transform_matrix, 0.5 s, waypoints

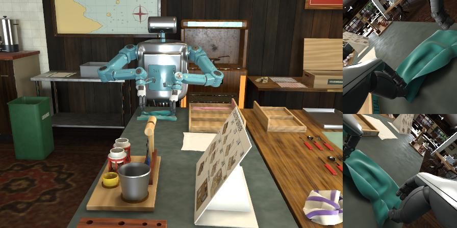R 498 -91 62, -4 3 -100, 100 5 -4, 37, tips 15 21 124, 21 72 125, 4 73 125. L 498 98 36, -5 -2 -100, -100 6 5, 0, tips 16 -40 125, 22 -52 126, 5 -49 126. Base. Camera 2459 190 601, -96 -5 -28, -5 100 1
right matrix: -0.045 0.998 -0.038 0.498 0.998 0.047 0.032 -0.091 0.034 -0.036 -0.999 0.062; gripper: 0.037; thumb: 0.015 0.021 0.124; index: 0.021 0.072 0.125; middle: 0.004 0.073 0.125
left matrix: -0.057 -0.997 -0.053 0.498 -0.998 0.058 -0.019 0.098 0.022 0.051 -0.998 0.036; gripper: 0.000; thumb: 0.016 -0.040 0.125; index: 0.022 -0.052 0.126; middle: 0.005 -0.049 0.126
base: 0.000 0.000 0.000

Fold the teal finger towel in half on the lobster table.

right thumb: 0.015 0.020 0.124; middle: 0.005 0.073 0.125
left matrix: -0.056 -0.997 -0.052 0.491 -0.998 0.057 -0.011 0.100 0.014 0.051 -0.999 0.068; thumb: 0.017 -0.060 0.118; index: 0.020 -0.040 0.121; middle: 0.005 -0.042 0.122
